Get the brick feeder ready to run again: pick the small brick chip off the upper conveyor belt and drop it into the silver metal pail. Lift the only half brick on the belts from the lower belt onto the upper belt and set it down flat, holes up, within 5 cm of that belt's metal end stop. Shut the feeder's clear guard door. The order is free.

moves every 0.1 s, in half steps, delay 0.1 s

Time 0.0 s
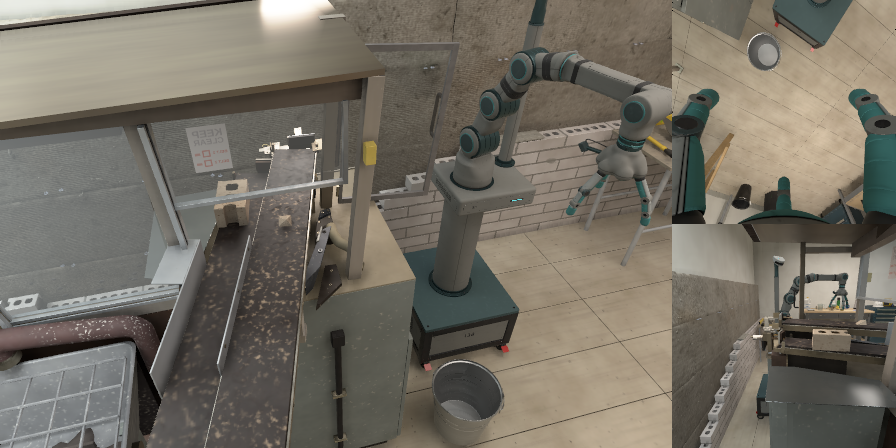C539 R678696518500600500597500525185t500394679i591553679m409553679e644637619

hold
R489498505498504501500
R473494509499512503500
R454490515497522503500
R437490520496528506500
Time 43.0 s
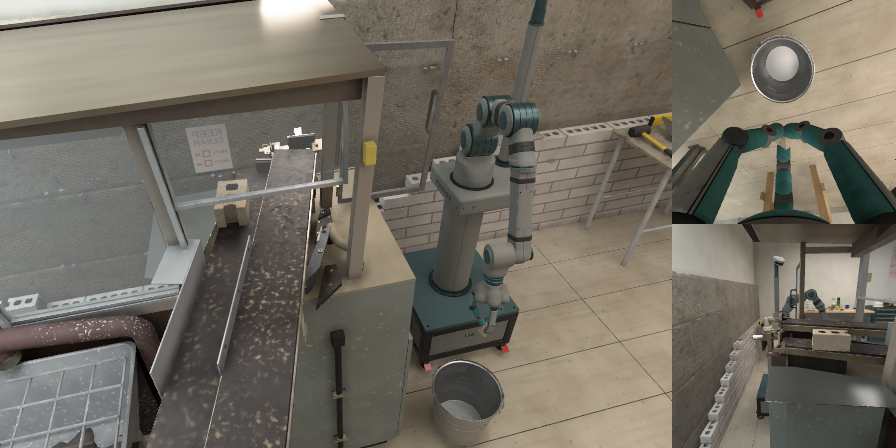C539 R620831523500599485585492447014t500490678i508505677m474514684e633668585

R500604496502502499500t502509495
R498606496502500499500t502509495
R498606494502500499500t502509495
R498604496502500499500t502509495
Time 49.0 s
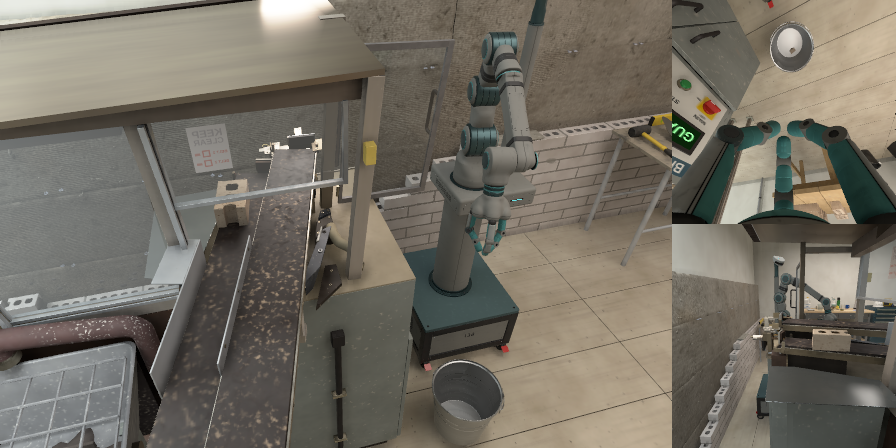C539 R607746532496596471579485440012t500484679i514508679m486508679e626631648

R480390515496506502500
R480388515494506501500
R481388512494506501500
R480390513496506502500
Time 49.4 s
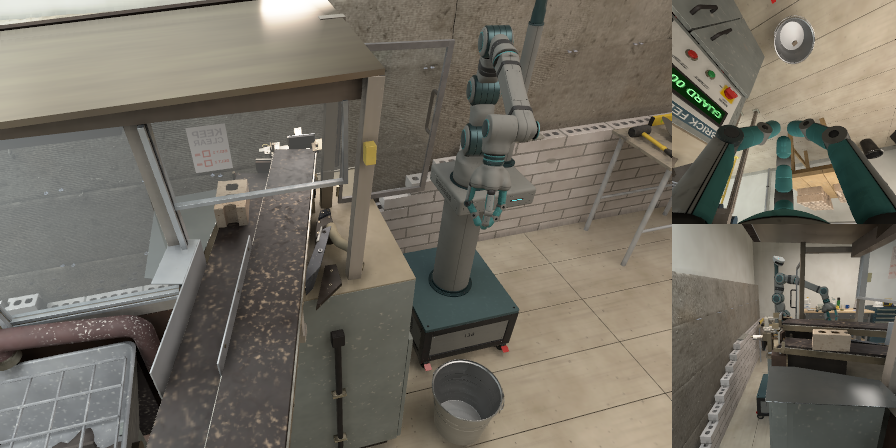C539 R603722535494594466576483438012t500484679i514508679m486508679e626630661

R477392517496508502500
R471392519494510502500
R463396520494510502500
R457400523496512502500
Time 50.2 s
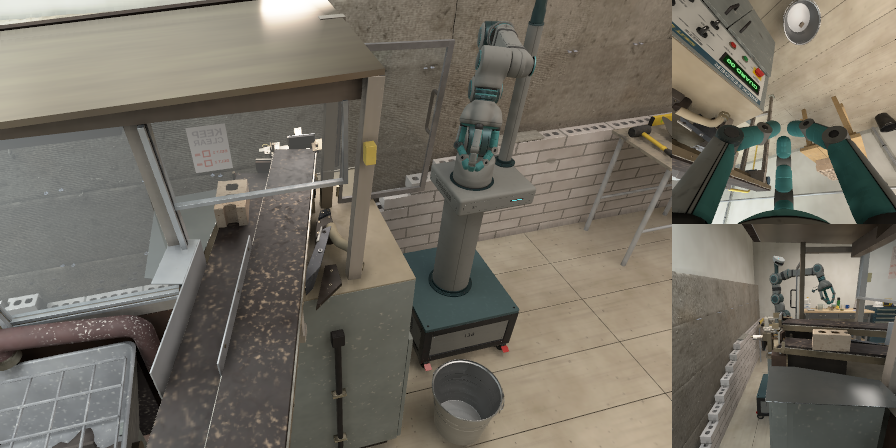C539 R588677544486591460566478428013t500484679i514508679m486508679e629631674

R452404525495512504500
R452404525495514504500
R455404526497514503500
R455402526495514504500
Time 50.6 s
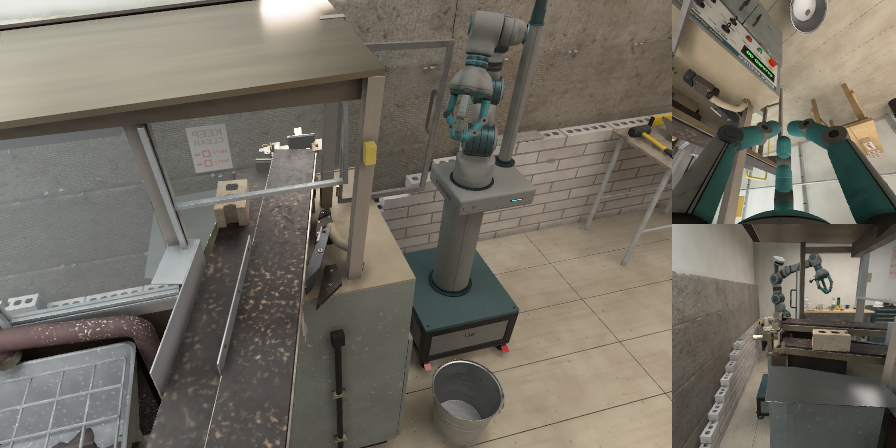C539 R578656550481589458560476423013t500484679i514508679m486508679e630630673

R455406528495514504500
R457404531495514504500
R458404535493514505500
R460406539492514506500
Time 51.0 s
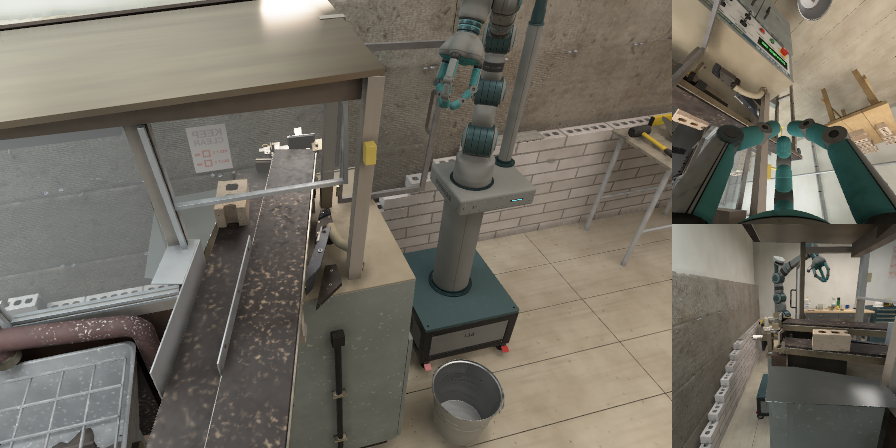C539 R568634557474586457552475418013t500484679i514508679m486508679e630629667

R462406542492516506500
R462408544494516507500
R464410548494516507500
R462416553492518508500
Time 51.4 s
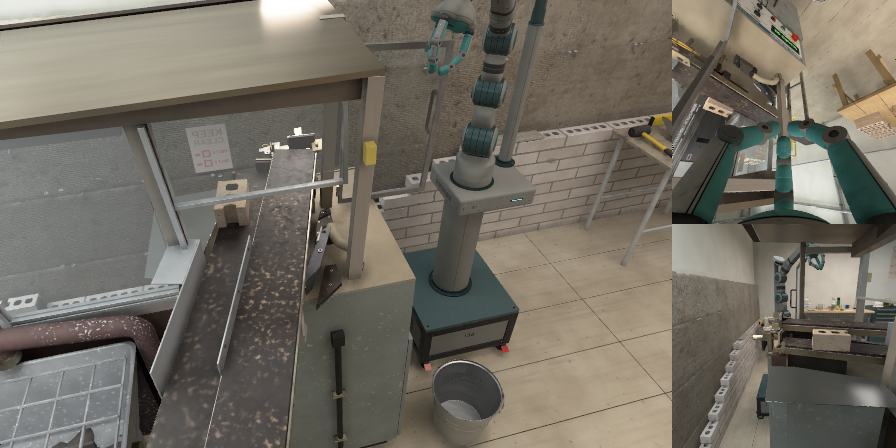C539 R559613566466583455544472415013t500484679i514508679m486508679e629628661

R457430566492522508500
R451446578494524507500
R450462587495526504500
R450474591497528503500
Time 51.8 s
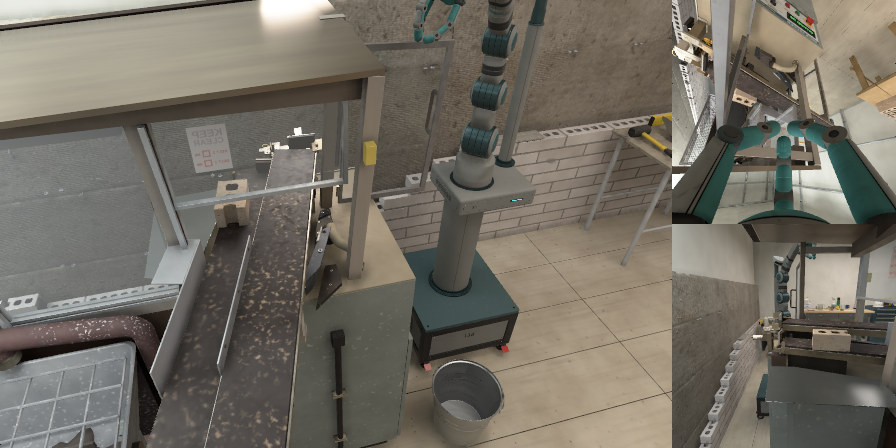C539 R549597580456579457532469410013t500484679i514508679m486508679e627627656

R454486596499526503500
R458498601501522502500
R458512601504520498500
R462526594507518495500
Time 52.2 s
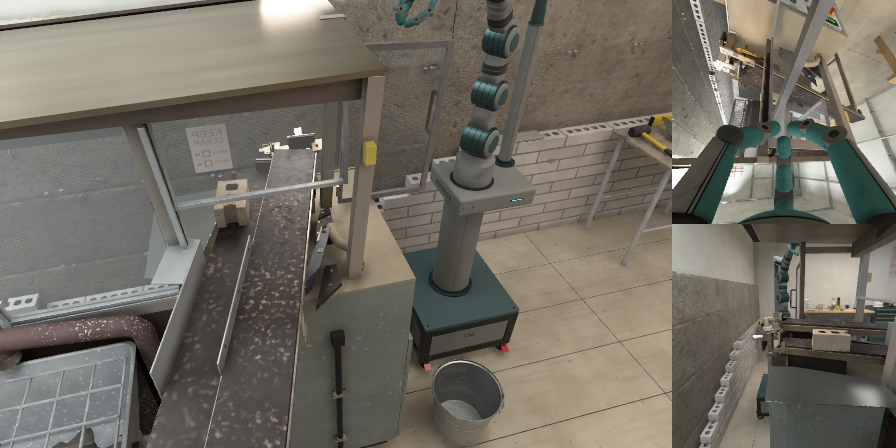C539 R539594602448577464515467407013t500484679i514508679m486508679e629628657

R469556574509512490500
R476582551510508487500
R483592527511504485500
R489584511509502485500
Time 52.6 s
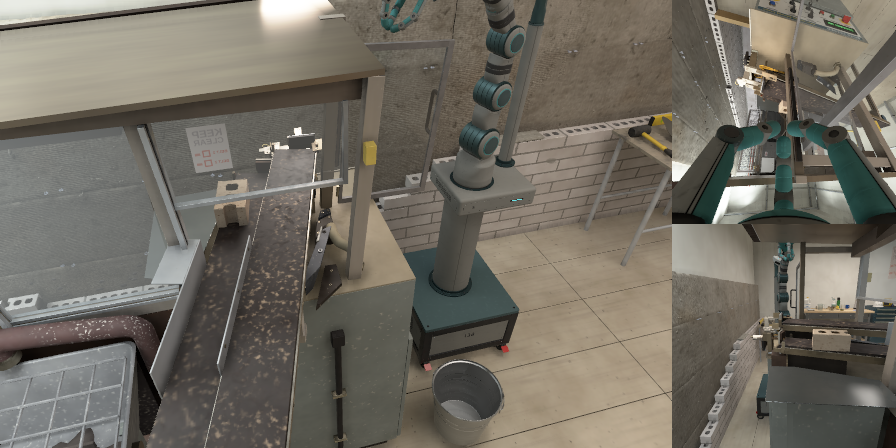C539 R532605618450582472505471405013t500484679i514508679m486508679e635628659

R494552502507502491500
hold
hold
R500502500
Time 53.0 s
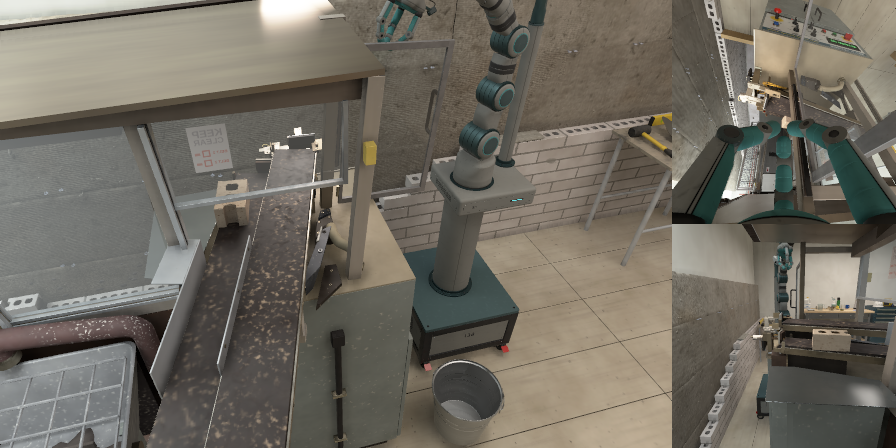C539 R531617620456586476502474403013t500484679i514508679m486508679e638629660

hold
R501500497
R506504478500498500500
R513508455500496500500
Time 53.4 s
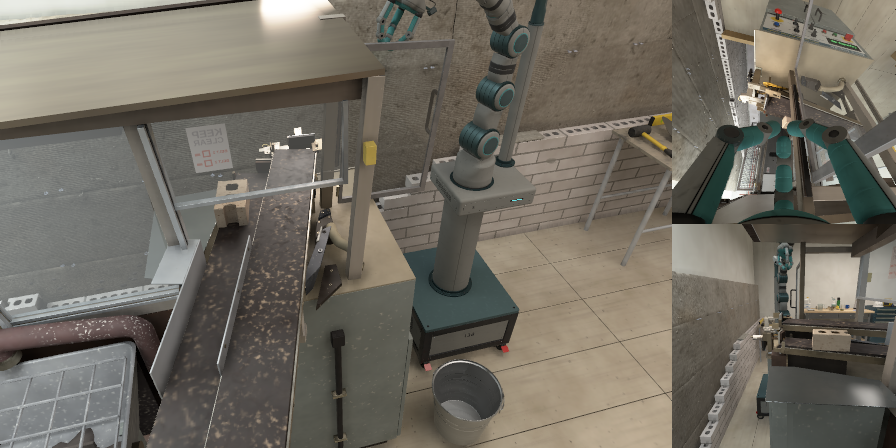C539 R531617620456586477502475403013t500484679i514508679m486508679e638629660

R528512434498492501500
R545514422497488503500
R561512418496484506500
R567510417496480506500
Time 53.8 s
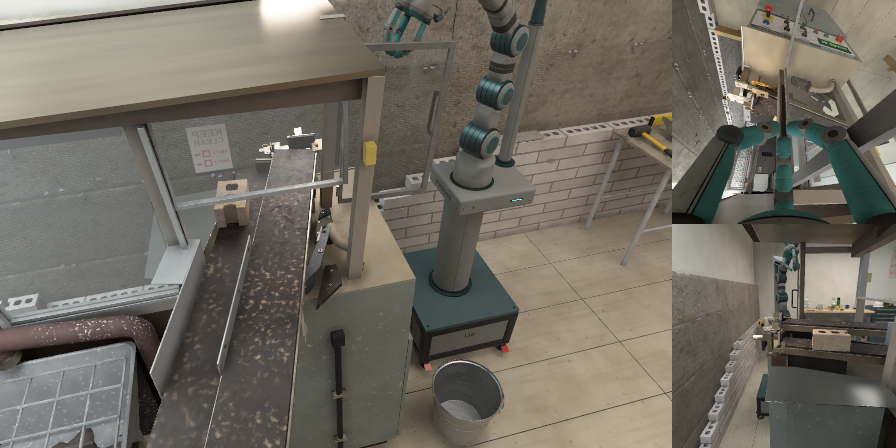C539 R537620607456586474507474404012t500484679i513507679m486508679e639629665

R564508416493474505500
R558510412492470506500
R549510405492470506500m500502500
R538508401492472506500m500503500
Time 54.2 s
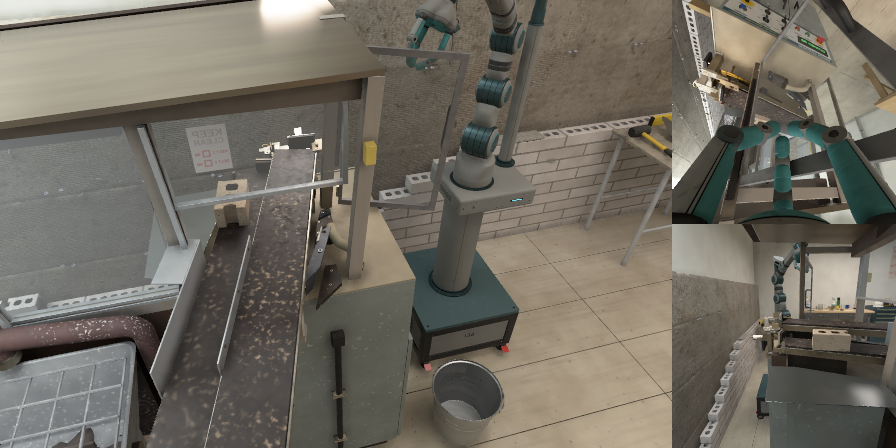C539 R551622587457582463526472408012t500484679i514508679m486506679e639631674

R528506397492474506500m500503500
R516504395490478507500
R502506393490486507500m499503501
R489502394488496507500
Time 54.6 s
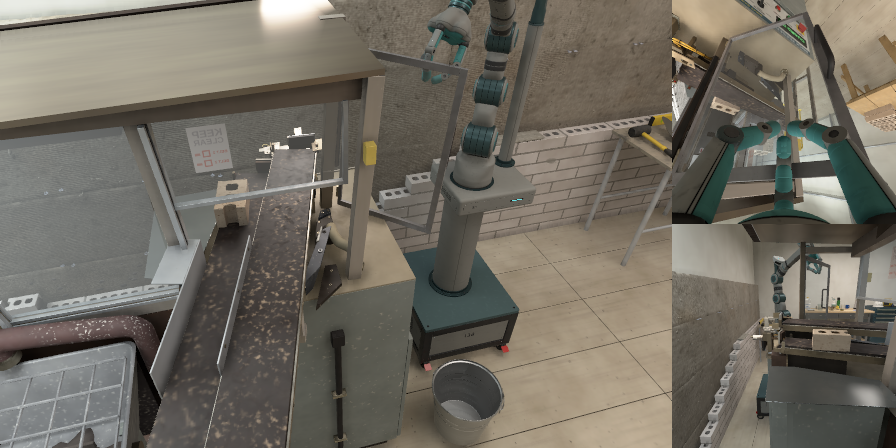C539 R557623565461578451543469415012t500484679i514508679m487508678e634630672

R473502396485506511500
R460502402485516511500
R449500406486520513500m498501501
R442498410484522513500
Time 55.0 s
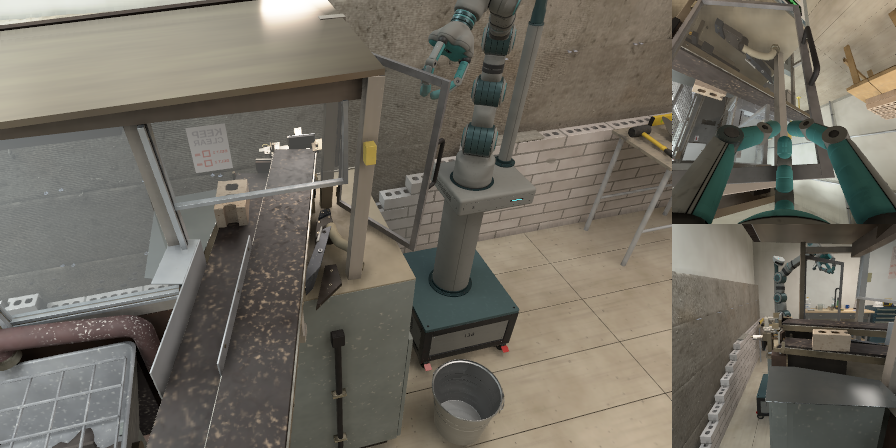C539 R552623542454571447542465416012t500484679i514508679m487509678e628628661

R434498417484522513500
R429500426488520514500m498501501
R434498441490518513500
R444498454491514510500
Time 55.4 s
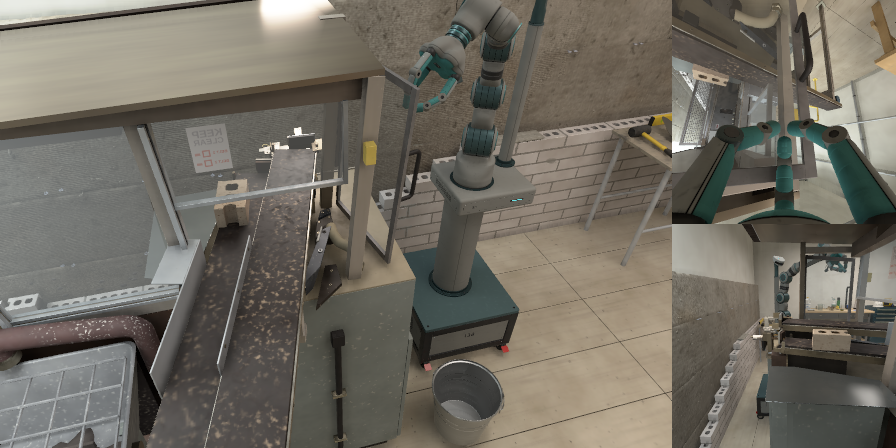C539 R538623524440562450532461414013t500484679i514508679m486509679e623629645

R459498470494508507500m498500501
R470500480495504504500
R480498489
R483498492499502503500m500499500
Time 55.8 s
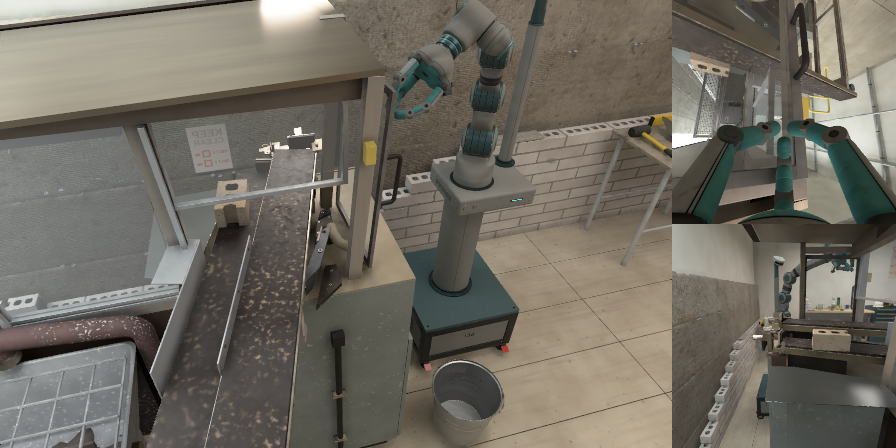C539 R528623516433557452528458413014t500484679i514508679m485509680e620630636

R485500491m501499499
R483502492
R484498494
R484500494
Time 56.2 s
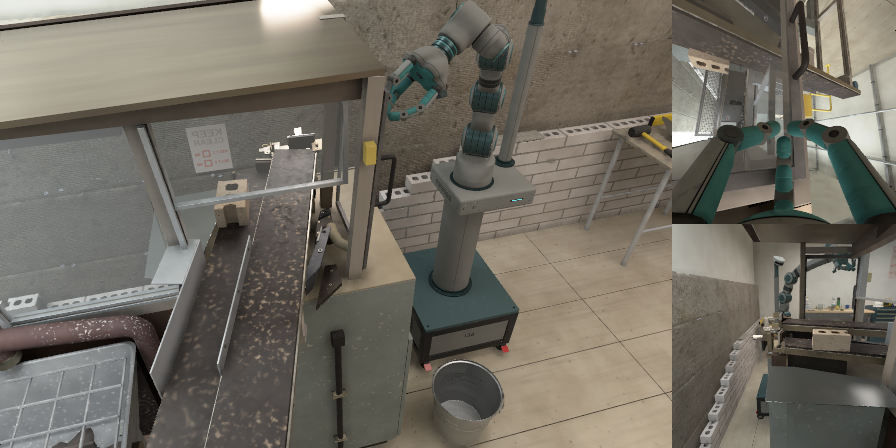C539 R524623514432556452527458413012t500484679i514508679m488507678e619631633

R487502495
Rm491503504
Rm488505506
Rm486505506
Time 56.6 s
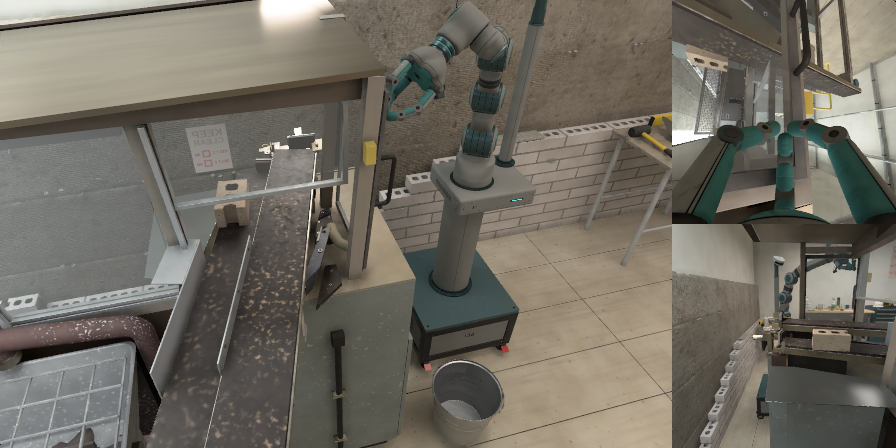C539 R523622514432555452528458414007t500484679i514508679m495505675e618631633

R496504502t500494500i505503500m479509506
R513506510501502493500t500482500i516509500m465516505
R534508523503502488500t500478499i525514500m454523502
R558506538502502484500t500468500i532518500m449526499
